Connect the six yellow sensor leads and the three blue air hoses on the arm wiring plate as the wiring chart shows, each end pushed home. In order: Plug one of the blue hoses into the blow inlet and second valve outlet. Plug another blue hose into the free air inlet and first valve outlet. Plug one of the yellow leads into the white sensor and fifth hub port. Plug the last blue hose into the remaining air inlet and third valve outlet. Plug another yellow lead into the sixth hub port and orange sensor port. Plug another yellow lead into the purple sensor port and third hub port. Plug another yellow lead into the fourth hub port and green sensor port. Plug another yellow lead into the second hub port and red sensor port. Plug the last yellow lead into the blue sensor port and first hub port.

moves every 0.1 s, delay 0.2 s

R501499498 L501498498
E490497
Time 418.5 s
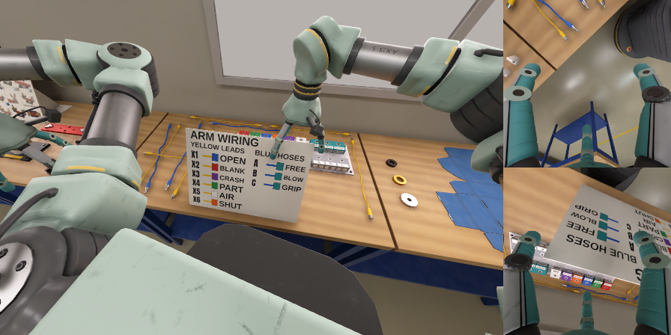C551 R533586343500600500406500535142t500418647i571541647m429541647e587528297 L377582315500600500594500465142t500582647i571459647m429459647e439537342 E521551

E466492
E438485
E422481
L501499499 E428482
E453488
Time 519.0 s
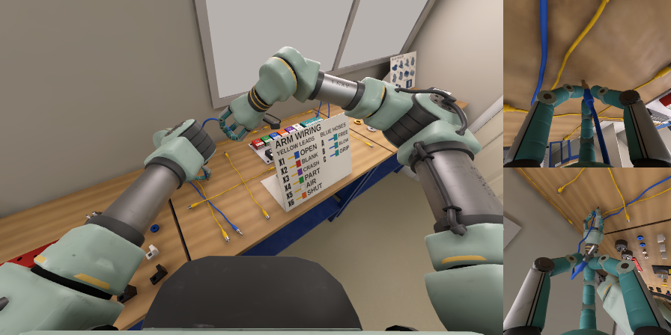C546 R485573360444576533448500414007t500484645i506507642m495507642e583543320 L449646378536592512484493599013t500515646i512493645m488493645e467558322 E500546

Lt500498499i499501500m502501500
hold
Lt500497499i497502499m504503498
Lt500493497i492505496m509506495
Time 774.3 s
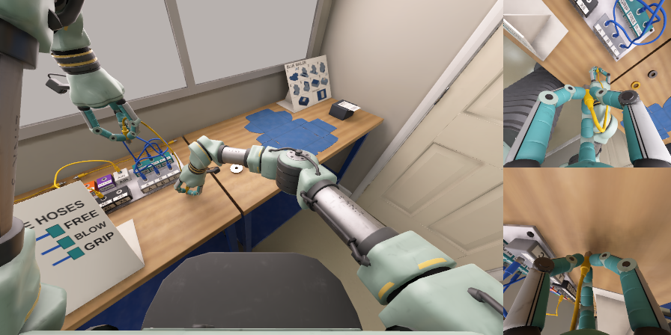C546 R438636349453588504503506400009t500486644i511506643m489506643e529575318 L422562339500600501460500592007t500512644i510494643m490494643e469483289 E500546

Rt500517490i479488485m520487485
Rt500520487i476486481m523485481
Rt500523485i473484477m527484477
Rt500524484i473484476m527483476
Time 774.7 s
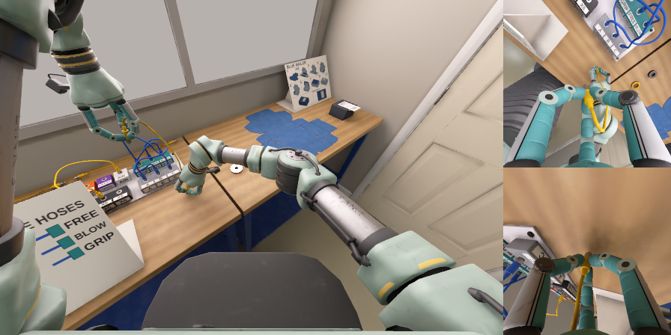C546 R438636350453588504503506400008t500487644i510506643m490506643e529575318 L422562339500600501460500592007t500512644i510494643m490494643e469483289 E500546

hold
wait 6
R502492499 L501503498m528519474
R502483499 L500509498
R503467500 L499519497
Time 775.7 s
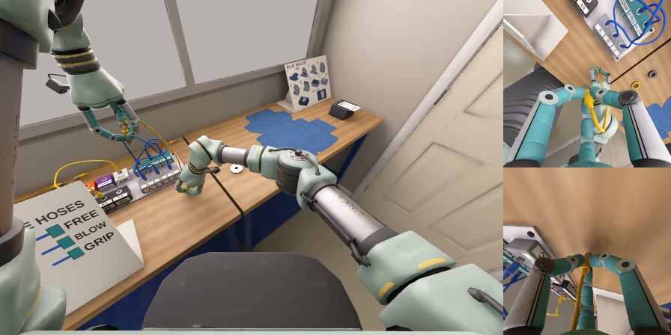C546 R438635350453588504503506400007t500487643i509506643m490506643e529575318 L422562339500600501460500592007t500512644i510494643m490494643e469483289 E500546

R504453500 L498528497
R505443501 L497534496
R505440501 L497536496
R504448500 L498531496
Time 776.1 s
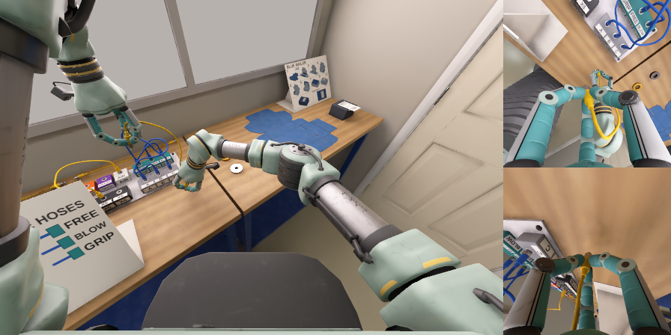C546 R439624350453588504502506400007t500487643i509506643m490506643e531567320 L421570338500600500460500592007t500512644i509494643m490495643e469486292 E500546

R503460500 L499523497
R502476499 L500513497
R502487499
Rt500524484i473483476m526482476
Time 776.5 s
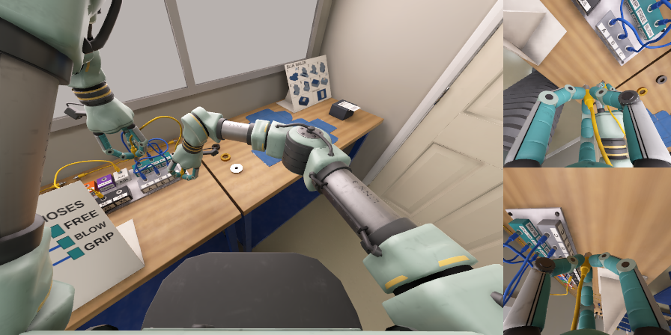C546 R439611351453588504502506400007t500487643i509506643m490506643e532559321 L421578338500600500460500592007t500512644i509494643m490495643e469488295 E500546

hold
hold
hold
hold
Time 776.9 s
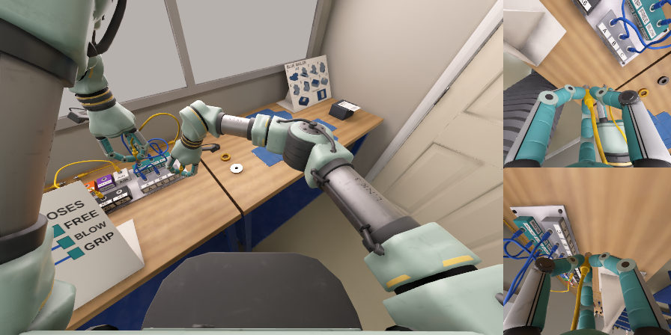C546 R439609351453588504503506400007t500487644i509506643m490505643e533558321 L421579338500600501460500592007t500512644i509494643m490495643e469489295 E500546

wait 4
R506495500499502499500 L503498504500499500500
R512491502498505497500 L505499512501499500500
R523484505496509494500 L510499524502498499500
R533479508495513492500 L514499536504497497500e495513514
R542473511494517489500 L518498546505496496500e493516518
R547470512493520488500 L519498552506495496500e492520520
